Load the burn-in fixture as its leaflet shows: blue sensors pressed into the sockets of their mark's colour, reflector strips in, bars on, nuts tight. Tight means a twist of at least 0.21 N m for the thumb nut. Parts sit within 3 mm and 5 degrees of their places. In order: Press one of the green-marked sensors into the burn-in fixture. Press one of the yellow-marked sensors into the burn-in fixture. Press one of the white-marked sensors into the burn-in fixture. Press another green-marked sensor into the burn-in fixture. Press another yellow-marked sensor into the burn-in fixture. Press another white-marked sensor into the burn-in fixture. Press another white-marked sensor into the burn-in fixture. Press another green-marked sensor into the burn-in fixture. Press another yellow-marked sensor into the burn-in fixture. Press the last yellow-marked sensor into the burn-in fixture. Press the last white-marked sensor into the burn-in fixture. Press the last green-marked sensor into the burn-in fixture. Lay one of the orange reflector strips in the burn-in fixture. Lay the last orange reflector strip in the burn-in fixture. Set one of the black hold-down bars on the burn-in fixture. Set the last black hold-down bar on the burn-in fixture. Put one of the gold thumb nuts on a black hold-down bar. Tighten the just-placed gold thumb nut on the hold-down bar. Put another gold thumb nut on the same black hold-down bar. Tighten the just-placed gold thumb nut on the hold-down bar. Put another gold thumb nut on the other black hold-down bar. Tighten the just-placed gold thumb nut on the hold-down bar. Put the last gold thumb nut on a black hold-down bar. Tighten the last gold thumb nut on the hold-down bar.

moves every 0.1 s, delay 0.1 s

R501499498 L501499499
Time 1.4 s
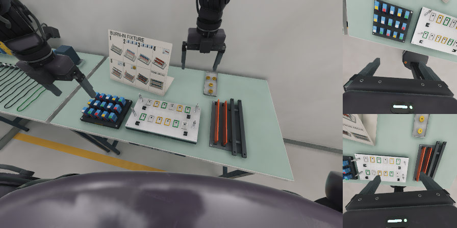C556 R526574354500600500600500494110e570502293 L420576321500600500600500494110e386502254

hold
L500499498
L498499499501499499500
L496498500501498498500
R501500499 L495498500501498497500e497503495
L494498500502498496500e496504493
L493498500503498495500e493507492
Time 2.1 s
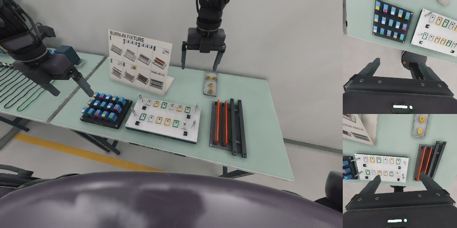C556 R526574354500600500600500494110e570502293 L418575321503600501600497496110e384504252

L491498501503497494500e492509492
L490499501503497493500e492511492
L491500501503497492500e492513491
L491501502503498491500e492515491
L492502502503498491500e491517492
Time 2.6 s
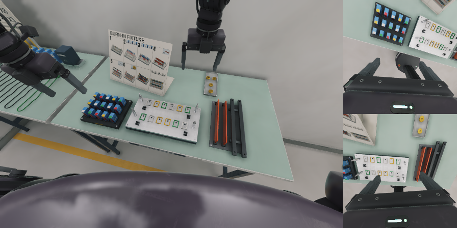C556 R526574354500600500600500494110e570502293 L412575323518598507598482501110e378513245

L493504503504498490500e490520493
L494506504504499489500e490522494
L496507505504500489500
L500508506504501489500
L504509508505502488500e492528502
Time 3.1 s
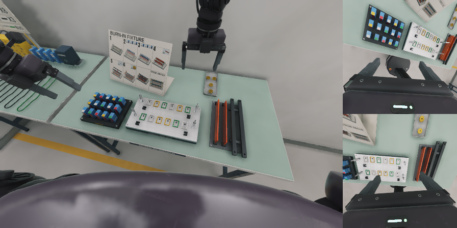C556 R527574354500600500600500494110e570502293 L409578325536592514593464501110e374523241

L508510510505503488500e493531507
L512511511505504489500e494530510
L515511513505505489500e496530514
L520509515505507489500e497529518
L524510515505508490500
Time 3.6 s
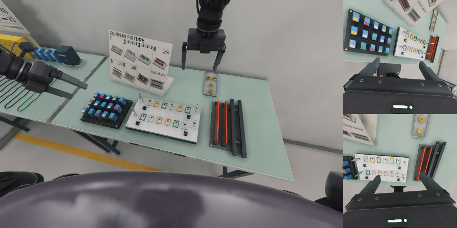C556 R527574354500600500600500494110e570502293 L413584332557580519582444490110e370538244

L528509515505509492500e502525526
Re498498502 L531508515504509493500e504521530
L534509514502509494500e505516532
L539508515501510496500e509512536
L538509512499509499500e510506537
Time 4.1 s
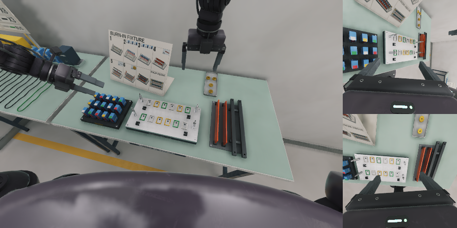C556 R527575354500600500600500494110e571502293 L428590341571569513569433473110e371550257

L535510508497508501500e512501535
L532511504496508503500e513495534
L528510503496507506500e514490533
L523508503496506508500e516486531
L518507503497505510500e517483528
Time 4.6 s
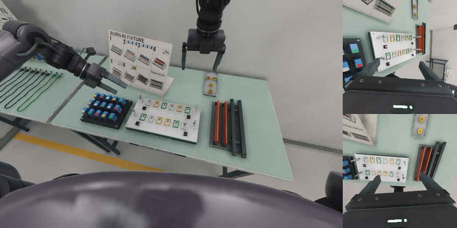C556 R527575354500600500600500494110e570502293 L446596346570572497567434466110e378549275

L512506504498504512500e518479526
L507505504498503513500e518476523
L501503505499502513500e519474520
L495501506500501514500e518474516
L491498507501500514500e518473513
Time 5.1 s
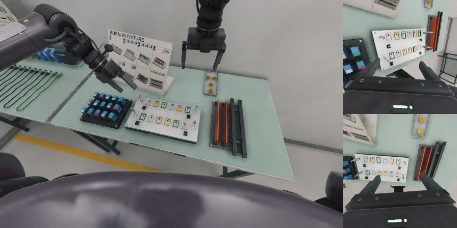C556 R526574354500600500600500494110e570502292 L451599349552585489577448464110e386536287

L487496508502499514500e518473510
L484493508502498514500e517473508
L481492507502497514500e517474506
L479491507502496513500e516476504
L479490507502496512500e515478503
